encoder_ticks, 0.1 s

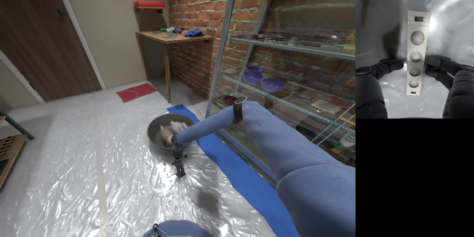R joints 80 13 -127 96 -52 -14 -35, 612 -1 8, 0 -1 -100, -90 -44 0, 49, tips 0 -37 160, 15 35 161, -15 35 161. Torso joints 145. Base. Head 0 40. Camera 139 -2 970, 76 0 -65, 0 -100 0
2957,2201,603,3146,1456,1886,1655,49,0,-37,160,15,35,161,-15,35,161,145,0,0,2048,2048,2505

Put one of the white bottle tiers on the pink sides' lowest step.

2938,2210,625,3138,1441,1873,1641,50,0,-37,160,15,36,161,-15,36,161,145,0,0,2048,2049,2505
